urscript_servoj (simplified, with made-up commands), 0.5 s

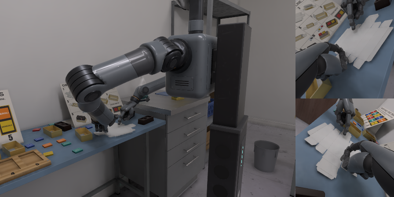R joints 43 58 -69 107 78 -31 -21, 518 -81 821, 4 10 -99, 34 93 11, 0, tips 36 77 95, 30 110 121, 6 40 65, -13 38 60. L joints 36 71 -79 114 20 -18 45, 496 148 811, 9 -9 -99, -70 70 -13, 0, tips 35 -77 95, 30 -110 120, 6 -40 64, -13 -37 59. Torso joints 688. Base. Camera -266 852 1229, 54 -81 -21, -83 -55 -2
right: servoj([0.7515, 1.0175, -1.2074, 1.8738, 1.3534, -0.5447, -0.3654])
right: rq_move(255)
right: set_thumb([0.036, 0.077, 0.095])
right: set_index([0.030, 0.110, 0.121])
right: set_middle([0.006, 0.040, 0.065])
right: set_ring([-0.013, 0.038, 0.060])
left: servoj([0.6348, 1.2417, -1.3788, 1.9950, 0.3554, -0.3154, 0.7921])
left: rq_move(255)
left: set_thumb([0.035, -0.077, 0.095])
left: set_index([0.030, -0.110, 0.120])
left: set_middle([0.006, -0.040, 0.064])
left: set_ring([-0.013, -0.037, 0.059])
set_torso([0.688])
set_base([0.000, 0.000, 0.0000])

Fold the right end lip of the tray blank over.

right: servoj([0.7347, 0.9789, -1.2227, 1.8168, 1.3588, -0.5226, -0.4068])
right: set_thumb([0.035, 0.077, 0.095])
right: set_ring([-0.013, 0.038, 0.059])
left: servoj([0.6081, 1.2083, -1.3710, 1.9538, 0.3350, -0.3028, 0.7881])
set_base([0.000, 0.000, -0.0003])
